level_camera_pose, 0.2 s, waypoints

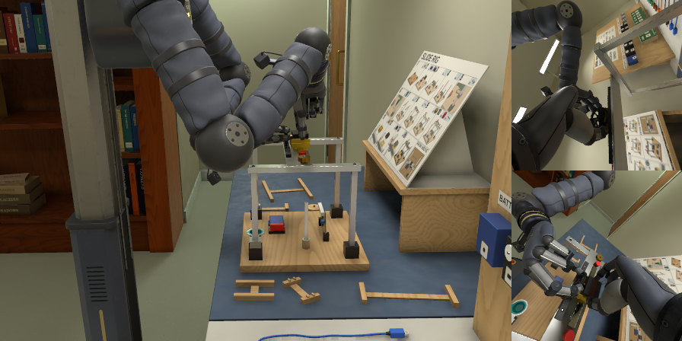R 98 262 1110, 1 100 0, 1 0 100, 20, tips 15 22 124, 16 70 125, 6 44 64, -10 41 57, -21 40 52. L 57 274 1109, 100 0 -1, 1 42 91, 36, tips 15 -21 124, 24 -72 125, 6 -72 125, -10 -43 57, -22 -42 51. Base. Camera 1362, -1 30 95, 100 2 0
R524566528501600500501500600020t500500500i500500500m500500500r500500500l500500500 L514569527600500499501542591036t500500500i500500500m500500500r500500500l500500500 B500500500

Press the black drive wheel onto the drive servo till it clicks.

R525566527501600500501500600006t503529492i503474491m500501499l500501500 L515569527600501499500542591021t502472492i498515497m500515495
